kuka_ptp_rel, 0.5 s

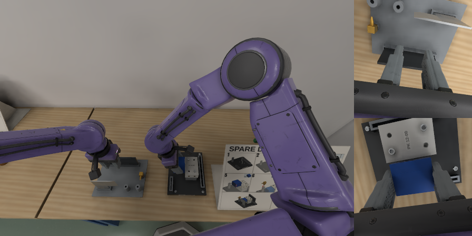R joints 128 -5 35 109 -34 -61 14, 379 -92 100, -8 -33 -94, -96 26 -1, 58. L joints 123 41 44 120 -59 -69 70, 422 168 142, 0 0 -100, 26 97 0, 32. Torso joints 843. Base. Camera 125 -19 706, 63 -16 -76, -24 -97 0

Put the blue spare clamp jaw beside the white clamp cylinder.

R: PTP_REL {A1 -1.25, A2 -0.74, A3 -0.83, A4 -0.47, A5 -1.02, A6 1.34, A7 0.04}
R: GRIP(47.6)
